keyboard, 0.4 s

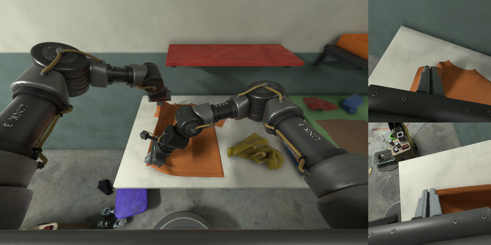R -158 534 256, -62 79 -1, -1 0 100, 4. L -131 478 597, -9 73 67, 99 1 12, 3. Base. Head 0 49. Camera 1393, 0 75 66, 100 0 0

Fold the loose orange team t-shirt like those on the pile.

R> d9 f3 j14 x2 L> d3 f1 s1 i1 e2 x1
